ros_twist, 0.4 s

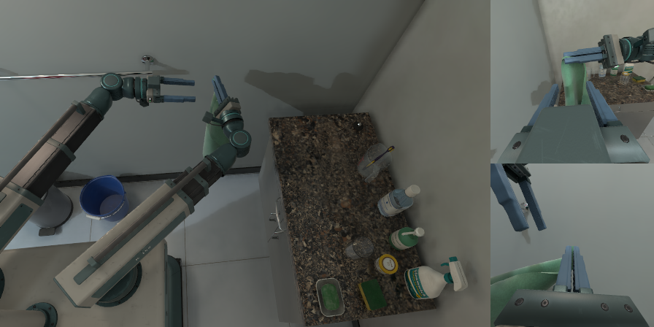R 596 -485 1300, 98 21 1, 11 -55 83, 3. L 591 -403 1262, 0 -99 -15, -100 0 0, 56. Camera -75 -443 2075, 43 -12 -90, -11 -99 7

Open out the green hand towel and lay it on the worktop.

right_twist: {linear: {x: -0.001, y: 0.000, z: -0.006}, angular: {x: 0.03, y: 0.02, z: 0.00}}
right_gripper: {position: 0.000}
left_twist: {linear: {x: -0.003, y: -0.004, z: 0.004}, angular: {x: -0.02, y: 0.00, z: 0.00}}
left_gripper: {position: 0.056}
